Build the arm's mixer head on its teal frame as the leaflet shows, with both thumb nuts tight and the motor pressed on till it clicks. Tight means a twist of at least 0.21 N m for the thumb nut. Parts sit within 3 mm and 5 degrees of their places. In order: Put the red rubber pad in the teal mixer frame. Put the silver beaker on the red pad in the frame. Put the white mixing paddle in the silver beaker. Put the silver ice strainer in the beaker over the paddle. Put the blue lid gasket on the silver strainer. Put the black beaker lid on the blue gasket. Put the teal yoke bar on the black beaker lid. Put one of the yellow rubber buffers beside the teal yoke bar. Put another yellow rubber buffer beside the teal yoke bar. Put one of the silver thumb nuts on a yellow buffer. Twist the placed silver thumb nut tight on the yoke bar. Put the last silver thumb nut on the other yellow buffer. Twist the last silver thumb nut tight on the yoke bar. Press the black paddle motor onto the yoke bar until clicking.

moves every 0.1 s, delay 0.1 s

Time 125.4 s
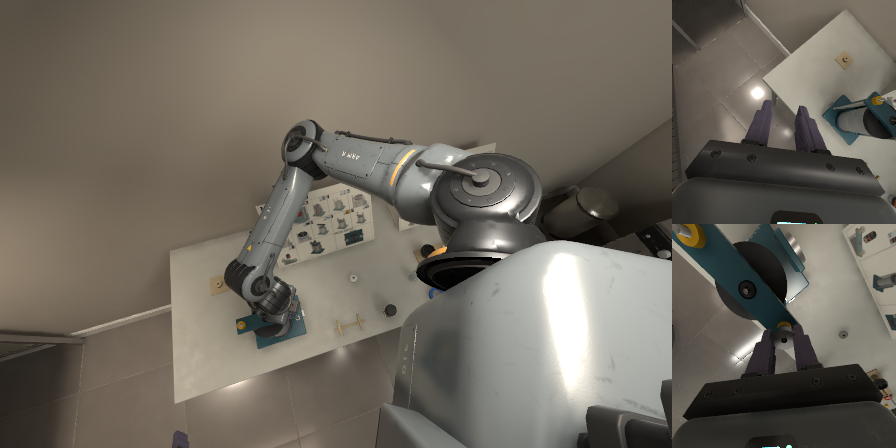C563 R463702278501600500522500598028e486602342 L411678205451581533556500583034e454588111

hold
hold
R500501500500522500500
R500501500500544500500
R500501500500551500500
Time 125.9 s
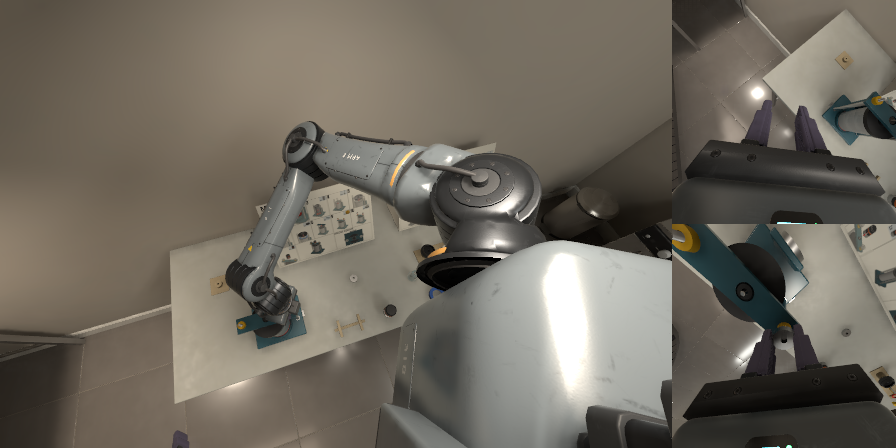C563 R463702278501600500535500594028e486603342 L411678205451581533556500583034e454588111

R500501500500552500500
R500501500500553500500
R500501500501553500500e505508498
R500501500501553500500e498499499
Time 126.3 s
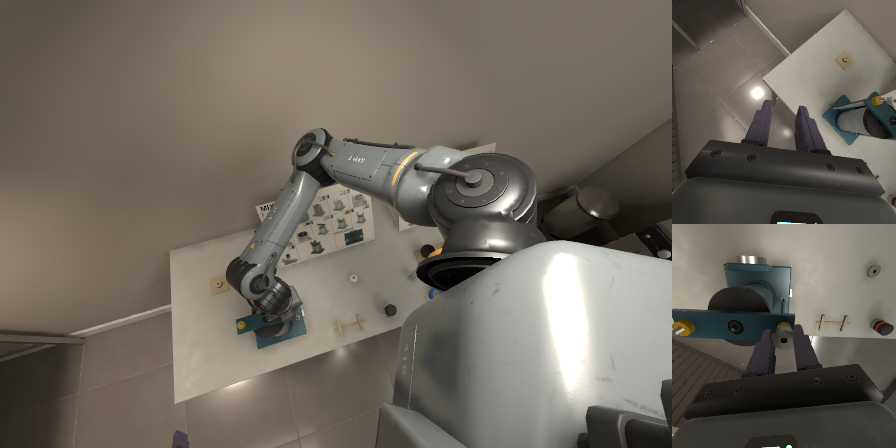C563 R463702278501600500591500541028e490608342 L411678205451581533556500583034e454588111

R500501500500552500500
R500501500500552500500e499500499
R500501500500552500500e498498499
R500501500500552500500
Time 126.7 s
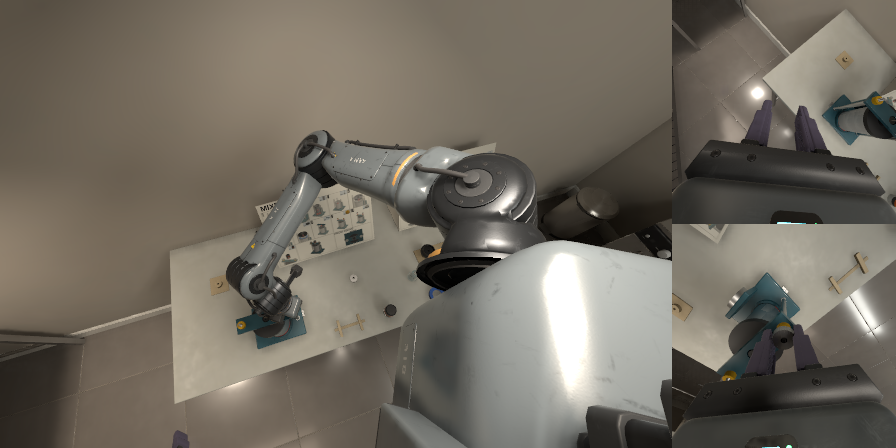C563 R463702278500600500593500464028e490608342 L411678205451581533556500583034e454588111

R501501500501553500500e499500499
R501501500500553499500
R501501500500549499500e502504499
R501501500501530500500
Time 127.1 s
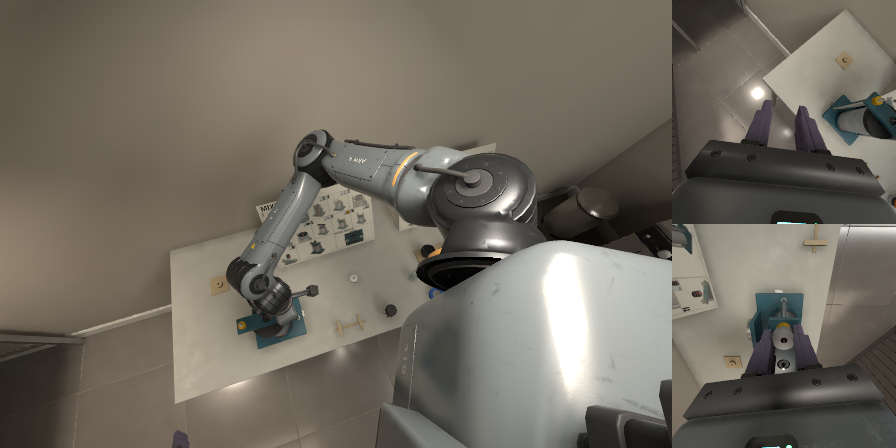C563 R463702278501600500538499408028e491609342 L410678205451581533556500583034e454588111

hold
hold
hold
R501501500500500499510
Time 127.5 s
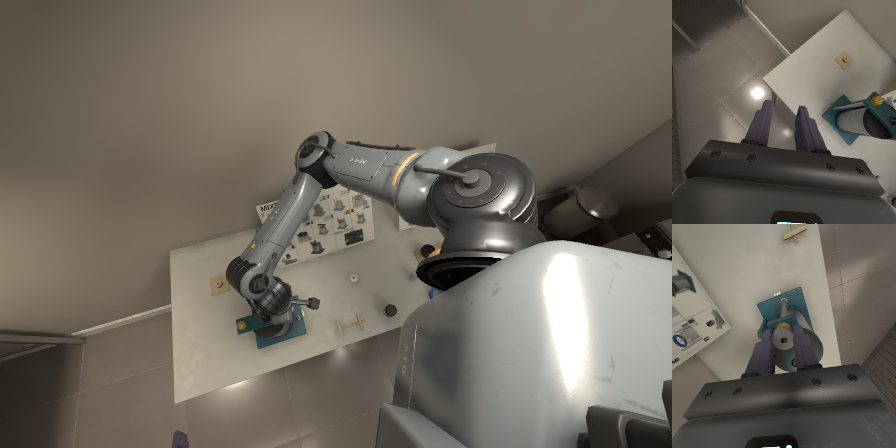C563 R463702278500600500513500401028e491610342 L411678205451581533556500583034e454588111

hold
hold
hold
hold
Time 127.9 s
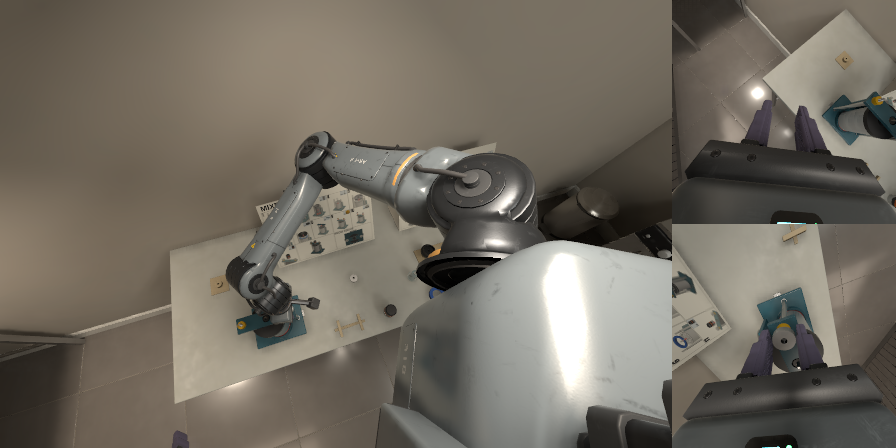C563 R463702278501600500512500401038e491610342 L411678205451581533556500583034e454588111

hold
R499500500500488500500
R499500500500467500500
R500500500500453500500
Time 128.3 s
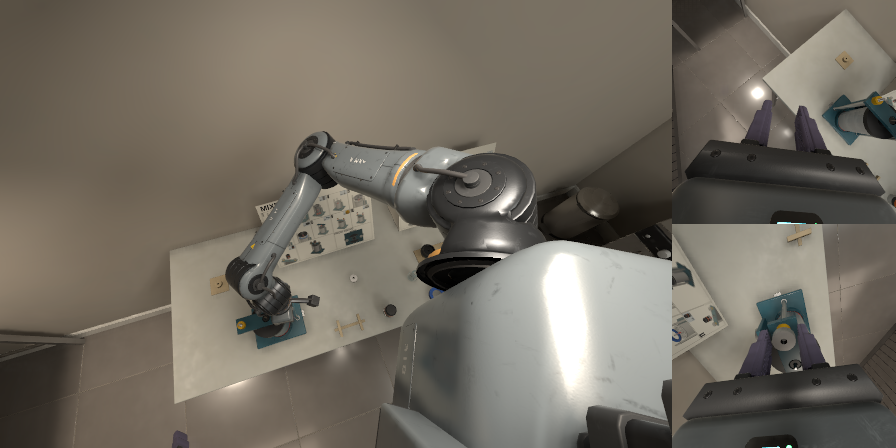C563 R463702278501600500527500404038e491609342 L411678205451581533556500583034e454588111

R500500500499450500500
R500499500499449500500e492488501
R500499500500449500500
R500500499500449501500
